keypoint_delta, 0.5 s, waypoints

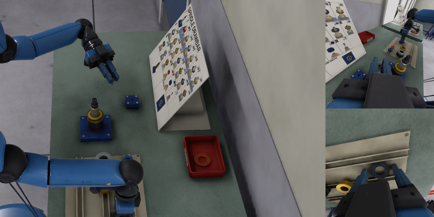R -47 1296 797, -12 99 -1, 14 0 -99, 72. L -101 1156 1270, 54 34 -77, -82 0 -57, 14. Base. Camera 2175, 5 71 70, 100 -6 0

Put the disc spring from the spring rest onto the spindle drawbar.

R499500500505499473497499527 L500500500511500508489500492 B500500500
